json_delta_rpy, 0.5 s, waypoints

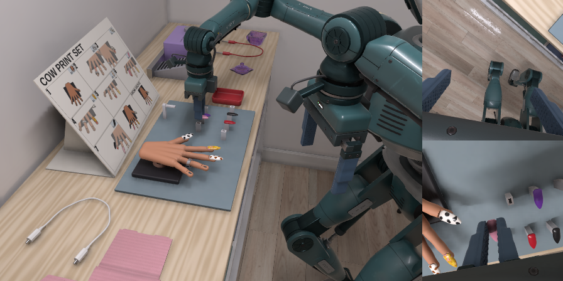R 491 -233 95, 0 0 -100, -45 -89 0, 13. L 367 218 277, 0 0 -100, 0 -100 0, 110. Base. Camera 635 644 666, -16 -78 -60, -98 19 1

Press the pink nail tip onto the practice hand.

{"right": {"position": {"x": 12.2, "y": 137.1, "z": 10.8}, "rotation": {"roll": -0.1, "pitch": 0.1, "yaw": -7.9}, "grip": 0.08}, "left": {"position": {"x": 0.0, "y": 0.1, "z": 0.1}}}
